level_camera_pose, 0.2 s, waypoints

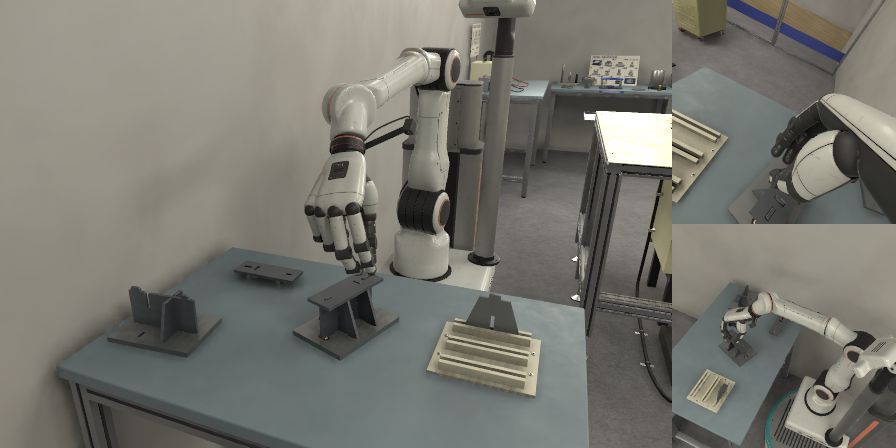R 48 397 828, 22 97 -9, -37 0 -93, 16, tips 21 48 177, 34 85 178, 9 85 178, -14 57 93, -30 56 84. Base. Camera 547, -1 37 93, 100 2 0
R512599457522597491463500407016t500500500i500500500m500500500r500500500l500500500 B500500500

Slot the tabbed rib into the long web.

R525599456526596489461500408017r500500499
